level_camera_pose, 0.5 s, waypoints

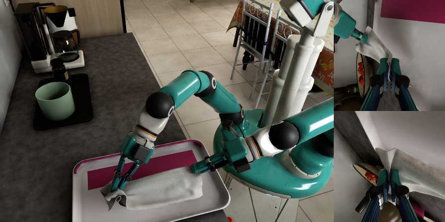R -131 565 400, -47 66 -59, 81 59 2, 3. L 81 567 458, -90 41 -12, 38 90 21, 3. Camera 659, 0 63 78, 100 1 0
R467641350453566441581559502003 L520642365410541488538590521003

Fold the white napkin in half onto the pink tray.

R467646352451569447580560503000 L520646367411544489541589519000
